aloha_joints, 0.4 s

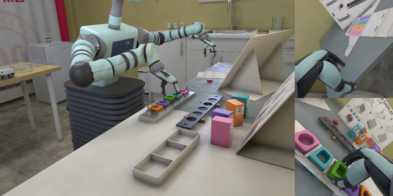R joints 68 66 -47 127 82 -108 109, 523 -187 43, -1 0 -100, 100 -6 -1, 39, tips 12 15 104, 17 66 105, 3 66 105. L joints -16 76 46 96 112 -81 12, 426 587 77, -1 -1 -100, -100 5 1, 33, tips 12 -8 104, 12 -71 105, 5 -36 62. Torso joints 131. Base. Camera 975 -1047 384, -52 79 -33, 84 53 -5
[-0.278, 1.334, 0.801, 1.669, 1.956, -1.419, 0.208, 0.41, 0.012, -0.008, 0.104, 0.012, -0.071, 0.105, 0.005, -0.036, 0.062, 1.195, 1.150, -0.818, 2.223, 1.439, -1.891, 1.899, 0.48, 0.012, 0.015, 0.104, 0.017, 0.066, 0.105, 0.003, 0.066, 0.105, 0.131, 0.000, 0.000, 0.000]

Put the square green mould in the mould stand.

[-0.278, 1.336, 0.799, 1.670, 1.955, -1.418, 0.210, 0.42, 0.013, -0.007, 0.104, 0.012, -0.071, 0.105, 0.005, -0.036, 0.063, 1.178, 1.144, -0.823, 2.219, 1.412, -1.876, 1.892, 0.30, 0.013, 0.030, 0.101, 0.017, 0.054, 0.103, 0.003, 0.060, 0.104, 0.131, 0.000, 0.000, 0.000]
